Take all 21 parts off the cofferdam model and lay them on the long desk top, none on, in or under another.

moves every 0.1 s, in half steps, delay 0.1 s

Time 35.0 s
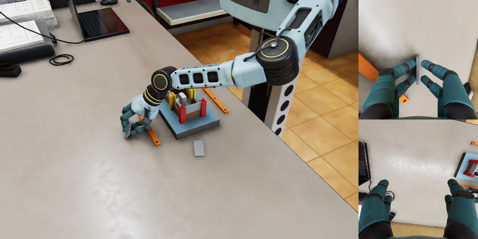C540 R453589539500600500557500418112t519434631i519566631m481566631r481434631e485559604 L462659432443582501418443500013t519515630i519486631m481486632r481515631e563589411

L521412507502492488500
L529394522505486478500
L549394541506480469500
L573414562509476465500e487448494
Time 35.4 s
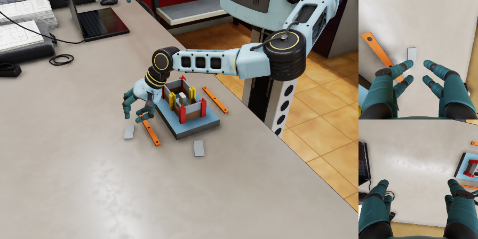C540 R453589539500600500557500418112t519434631i519566631m481566631r481434631e485559604 L467644434449586499414449494019t519518631i519483631m481482632r481517631e564583407

L591440574509474463500
L602464582509474461500
L606478586507474461500
L608488588507476461500
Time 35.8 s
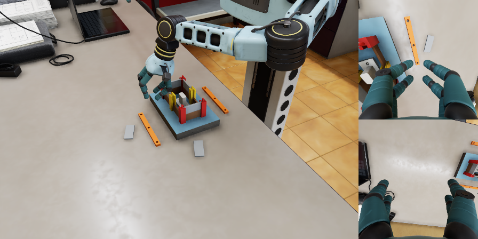C540 R453588540500600500557500418112t519434631i519566631m481566631r481434631e485559604 L482634447469595497407469478019t519517631i519483631m481482632r481517631e563576406

L608498588509476461500
L602506582509476463500
L591510574508480467500
L573510558505486474500
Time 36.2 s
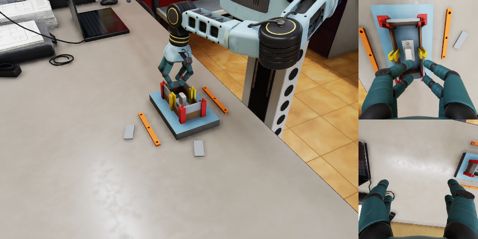C540 R453589540500600500557500418112t519434631i519566631m481566631r481434631e485559604 L501634462490599498407490463019t519517631i519483631m481482632r481517631e560576408

L555510543502490482500
L535506525
hold
L508500503
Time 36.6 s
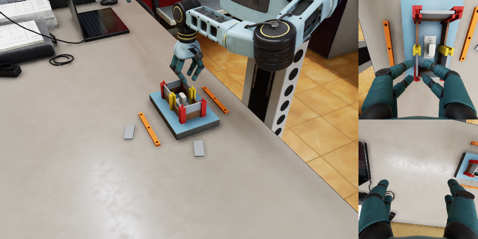C540 R453589540500600500557500418112t519434631i519566631m481566631r481434631e485559604 L509635469500600499409499458019t519517631i519483631m481482632r481517631e558578410

hold
hold
L502526500502502500500t500494500i500505500m500506500r500495500
L502548502
L502552502t500494500i500505500m500506500r500495500
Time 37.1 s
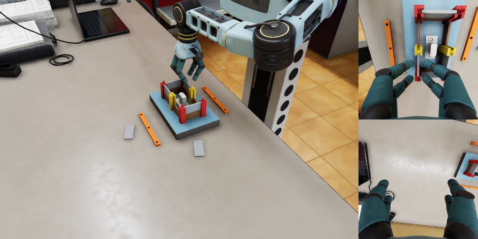C540 R453588539500600500557500418112t519434631i519566631m481566631r481434631e485559604 L510636469500600500409500458017t519516631i519483631m481483632r481516631e558579410

L502538500t500494500i500505500m500507500r500495500
L502520500t500494500i500505500m500506500r500495500
Lt500494500i500505500m500507500r500495500
Lt500498499i500501499m500503499r500498499
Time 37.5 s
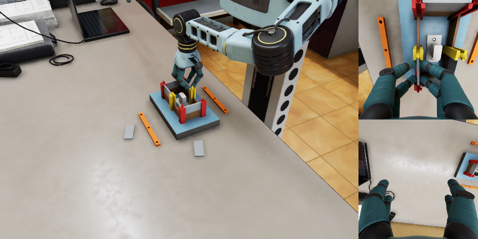C540 R453588539500600500557500418112t519434631i519566631m481566631r481434631e485559604 L509644469500600500409500459004t519509632i519489631m481490632r481511631e559582411

Lt500495497i500508497m500509496r500493497
Lt500491495i500514493m500515492r500487493
L502498498t500489495i500517492m500518491r500483492
L502486498t500489495m500517491r500484492
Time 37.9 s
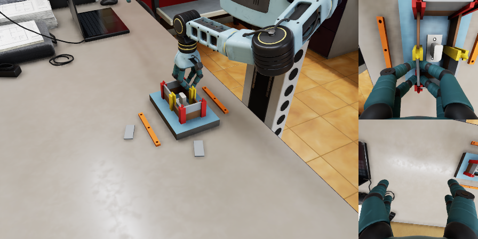C540 R453589539500600500557500418112t519434631i519566631m481566631r481434631e485559604 L509644469500600500409500459001t519508631i519490631m481492632r481509631e559582411

L502466498
L502436500
L500414500e491454495
L490412499500502502500e488456498
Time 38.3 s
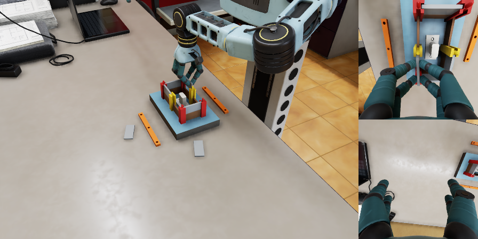C540 R453588539500600500557500418112t519434631i519566631m481566631r481434631e485559604 L509637469500600500409500459001t519507631i519490631m481492631r481509631e559580410

L472428496499504506500e485462504
L442464493496510516500
L413498487495518526500
L393526484494522531500
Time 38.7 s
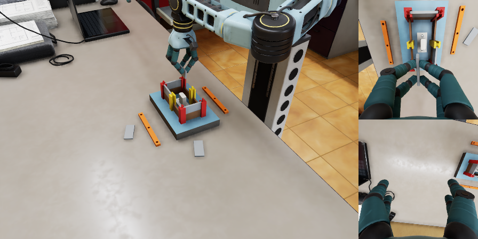C540 R453588540500600500557500418112t519434631i519566631m481566631r481434631e485559604 L502627468494600499408494462001t519507631i519490631m481492631r481509631e556573411

L387542484493524535500
L387550486491524535500
L387550484491524537500
L387552486493524537500
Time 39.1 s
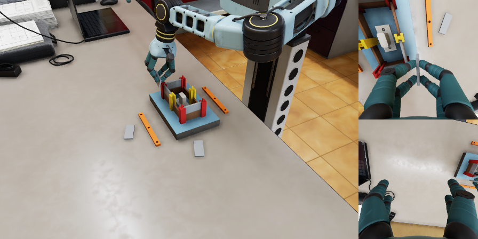C540 R453588539500600500557500418112t519434631i519566631m481566631r481434631e485559604 L482634466476597497406476476001t519507631i519490631m481492631r481509631e552575415

L389558484493524539500
L399568485493524539500
L413580487493524537500
L439586490494522533500
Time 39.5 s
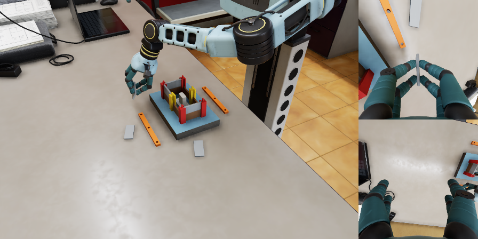C540 R453588539500600500557500418112t519434631i519566631m481566631r481434631e485559604 L462644463456590499411456491001t519507631i519490631m481492631r481509631e549580421

L463584493494518528500
L484568496
L496550499499504510500
L502528500
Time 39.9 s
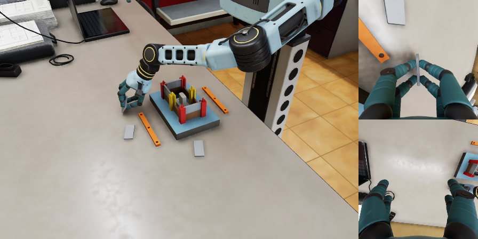C540 R453588539500600500557500418112t519434631i519566631m481566631r481434631e485559604 L455658462444583501417444501001t519507631i519490631m481492631r481509631e549588425

hold
hold
hold
Lt500495498i500508497m500509496r500492497
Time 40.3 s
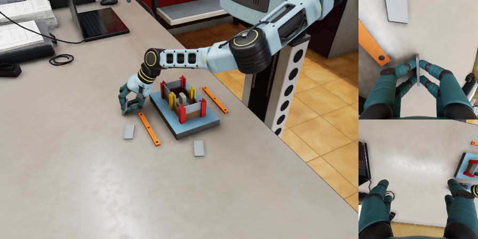C540 R453588540500600500557500418112t519434631i519566631m481566631r481434631e485559604 L455660462443582501418443501001t519507631i519490631m481492631r481509631e549590426

L504500499t500499500i500499500m500501500r500501500
L510498499t500502500i500498500m500498500r500502500
L516494498t500504500i500496500m500496500r500504500
L524484499t500509500i500492500m500491499r500508500
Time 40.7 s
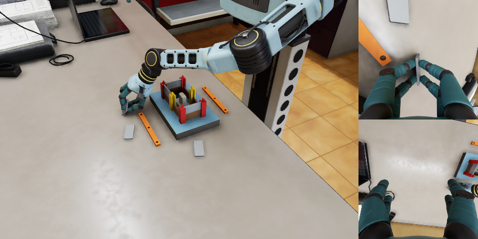C540 R453589540500600500557500418112t519434631i519566631m481566631r481434631e485559604 L455660462443582501418443501004t519509631i519488631m481490632r481511631e550590426

L528472500t500509500r500508500
L526452499501496494500t500506500i500497500r500504500
L522436501502492486500t500502500m500498500e494460483
L524428499505486478500
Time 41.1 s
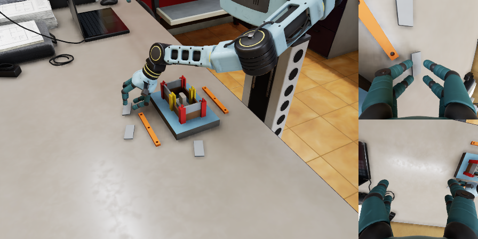C540 R454588539500600500557500418112t519434631i519566631m481566631r481434631e485559604 L460655462444583500417444499019t519518631i519482631m481482631r481518631e552588422

L534428500506480470500
L544434500508478467500
L555440499509476465500
L561448498507476465500
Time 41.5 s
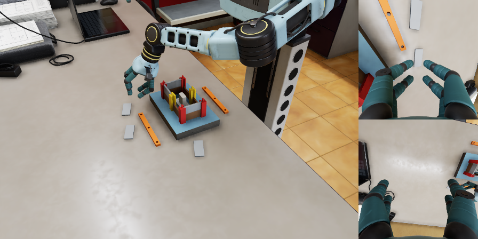C540 R453589540500600500557500418112t519434631i519566631m481566631r481434631e485559604 L466643462459591498410459487018t519517631i519483631m481483631r481517631e550581419

L565456498507476465500
L571466499507476465500
L573474499509476465500
L575484499509476465500
